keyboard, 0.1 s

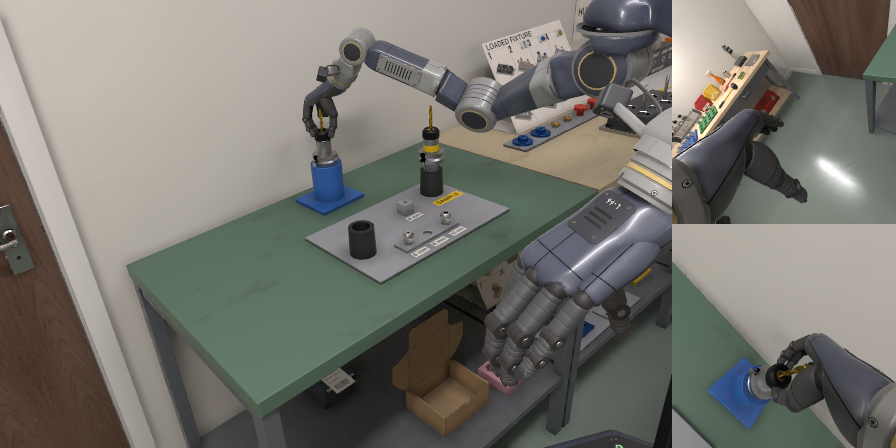R -78 469 1333, 0 100 -1, -81 1 58, 32, tips 14 23 124, 24 70 125, 6 69 124, -10 40 63, -21 39 57. L 160 332 373, 0 100 0, 97 0 22, 96, tips 15 12 123, 21 -106 124, 4 -106 125, -13 -107 122, -28 -104 102. Base. Camera 660, -5 48 88, 100 9 0

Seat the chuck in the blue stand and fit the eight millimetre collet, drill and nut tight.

R> d1 e12 x15 thumb 0 -1 1 middle 1 0 1 ring 0 0 -1
